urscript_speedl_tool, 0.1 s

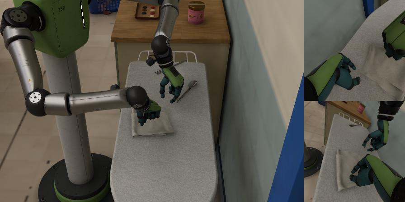R -41 997 1128, -12 99 1, 52 6 86, 0, tips 15 38 124, 16 56 126, 6 43 75, -10 40 66, -22 39 60. L 56 981 1256, -26 97 -1, -84 -22 50, 15, tips 15 -26 124, 15 -68 126, 6 -44 75, -10 -40 66, -22 -39 59. Camera 1924, -1 62 78, 100 1 0

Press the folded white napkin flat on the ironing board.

speedl(in_tool([0.000, 0.019, 0.046, 0.00, 0.00, 0.00]), a=5) # right
rq_move(255) # right
set_thumb([0.001, 0.015, -0.002]) # right
set_index([0.006, -0.016, 0.000]) # right
set_middle([0.000, 0.000, 0.000]) # right
set_ring([0.000, 0.000, 0.000]) # right
set_little([0.000, 0.000, 0.000]) # right
speedl(in_tool([0.000, 0.000, 0.000, 0.00, 0.00, 0.00]), a=5) # left
rq_move(216) # left
set_thumb([0.000, 0.000, 0.000]) # left
set_index([0.000, 0.000, 0.000]) # left
set_middle([0.000, 0.000, 0.000]) # left
set_ring([0.000, 0.000, 0.000]) # left
set_little([0.000, 0.000, 0.000]) # left
